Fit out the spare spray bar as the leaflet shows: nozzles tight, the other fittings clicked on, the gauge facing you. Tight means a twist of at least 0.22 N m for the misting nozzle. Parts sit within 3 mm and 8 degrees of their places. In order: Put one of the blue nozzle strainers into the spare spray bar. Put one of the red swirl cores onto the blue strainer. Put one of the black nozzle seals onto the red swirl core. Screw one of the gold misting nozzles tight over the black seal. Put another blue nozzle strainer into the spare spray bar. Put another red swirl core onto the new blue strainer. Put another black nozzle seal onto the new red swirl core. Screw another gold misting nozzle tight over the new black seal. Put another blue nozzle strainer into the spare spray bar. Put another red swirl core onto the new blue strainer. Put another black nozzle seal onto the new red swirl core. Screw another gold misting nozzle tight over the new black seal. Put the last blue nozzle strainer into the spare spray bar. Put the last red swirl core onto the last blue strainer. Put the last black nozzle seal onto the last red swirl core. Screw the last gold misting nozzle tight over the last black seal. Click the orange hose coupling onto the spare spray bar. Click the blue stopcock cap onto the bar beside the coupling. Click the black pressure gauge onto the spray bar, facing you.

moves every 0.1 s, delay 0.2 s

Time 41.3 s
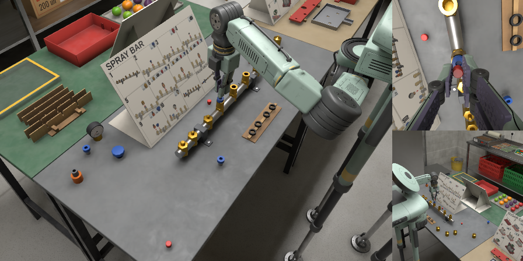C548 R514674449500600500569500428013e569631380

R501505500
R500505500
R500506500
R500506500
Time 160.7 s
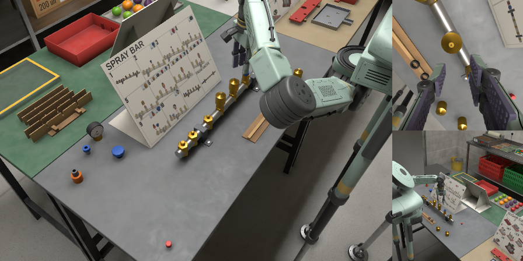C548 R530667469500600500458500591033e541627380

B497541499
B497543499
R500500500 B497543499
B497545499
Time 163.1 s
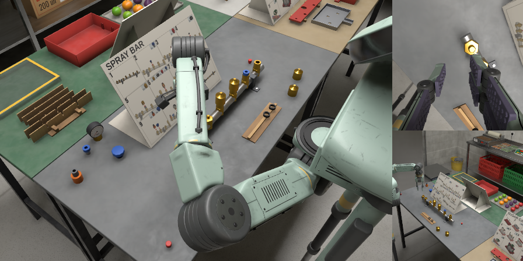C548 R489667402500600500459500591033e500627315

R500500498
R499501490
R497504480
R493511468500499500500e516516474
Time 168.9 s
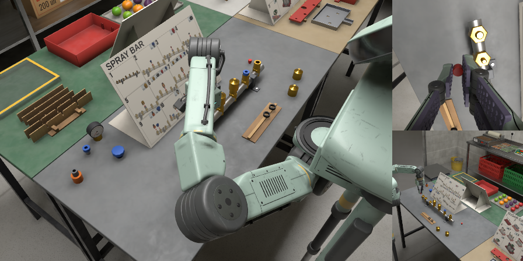C548 R500670412500600499435500576013e494624326

R523495550e478501558
R526496549501498500500e483501559
R528497548501497500500e491496558
R528497548501497500500e495499559
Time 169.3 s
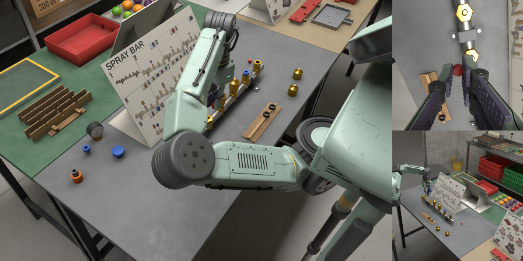C548 R510667434500600499432500574013e485623352

R527497550501497500500e498501561
R527499550501497500500e503500560
R529501551501498500500e506506562
R529503550501498500500e510507559
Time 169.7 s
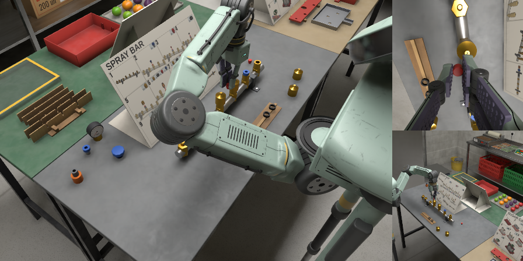C548 R522666455500600499429500570013e484623379

R528504548501498500500e515502553
R525505541501498500500e517499542
R522506535e516500535
R512511522e508503520
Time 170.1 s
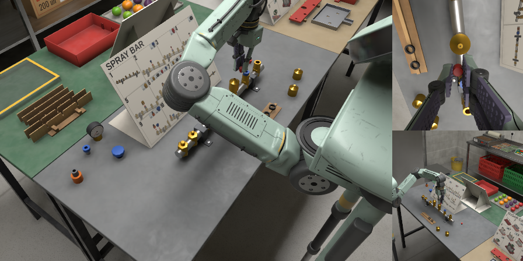C548 R535667476500600499427501568013e491624402

R504514510
R500510502
hold
hold
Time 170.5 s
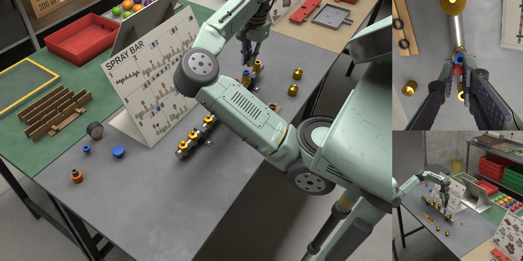C548 R540671484500600500426500568013e493626408

hold
R499501500
R498503500
R498505501
R498505501
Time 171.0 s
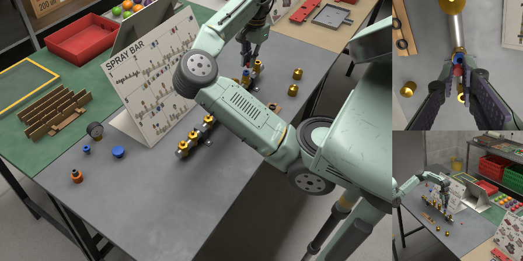C548 R539672484500600500426500568013e492626408

R499505500
R499505500
R499505500
R499505500
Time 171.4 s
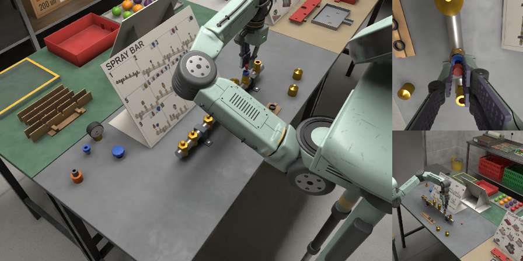C548 R539674484500600500426500568013e492627408

R500505500
R500505500
R500505500
R500506500
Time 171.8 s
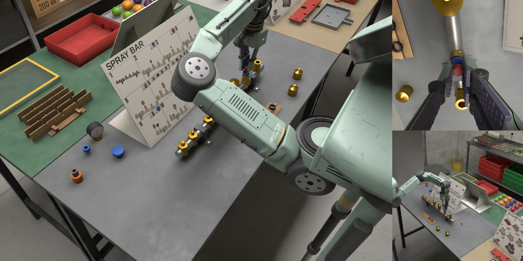C548 R538676484500600500426500568013e491628408

R500505500
R500505500
R500505500
hold
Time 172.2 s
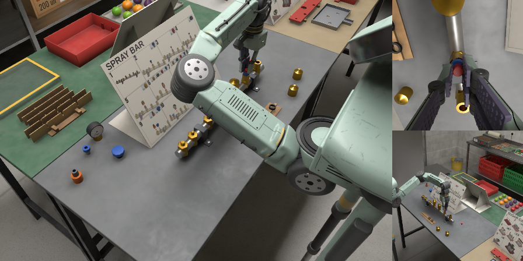C548 R539678484500600500426500568013e491629408

hold
R500501501
hold
hold
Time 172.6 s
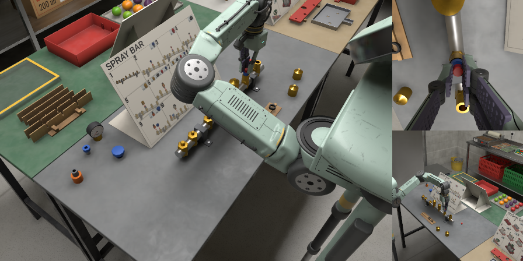C548 R539678484500600500426500568013e491629408

hold
R500500500
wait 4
R500500500500500500515
hold
hold
hold
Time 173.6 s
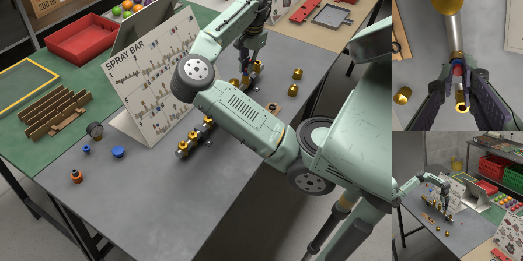C548 R539678484500600500426500568018e491629408

hold
hold
R500495500500500500514
R500486500
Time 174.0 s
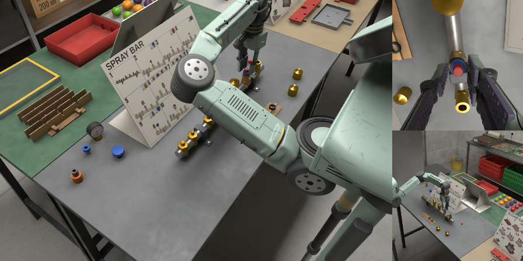C548 R539678484500600500426500568028e491629408

R503478497500499500500
R508474493500498500500
R512482486500498500500e503487493
R515497477500498500500e498491488
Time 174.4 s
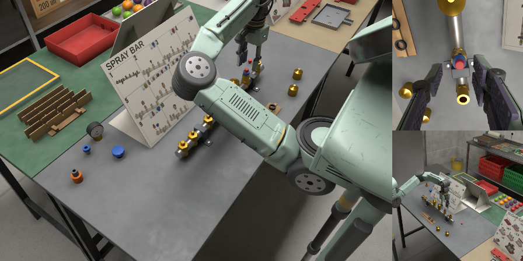C548 R540670483500600500425500567042e492626408

R517513469500498500500e492499484
R516525463500497500500e486514485
R515531460499496500500e483525488
R514533460499496499500
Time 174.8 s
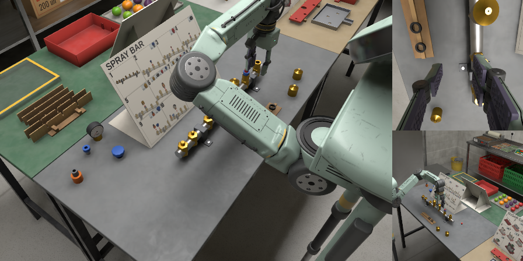C548 R547673470499600501423499564042e489626402

R514534463499496499500
R513535467500497500500
R510534474500498500500
R505530485499498499500e495509495
